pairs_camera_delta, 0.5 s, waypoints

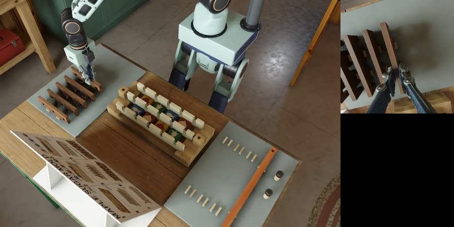R -325 -142 1224, -1 57 82, 61 -65 46, 11. Base. Camera 999, 1 -57 -82

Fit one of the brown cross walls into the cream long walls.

position x=+60 y=-9 z=-72 rotation rx=-0.1 ry=-7.5 rz=-11.4 grip=-3 | base forward=+0 left=+0 turn_left=+0.0
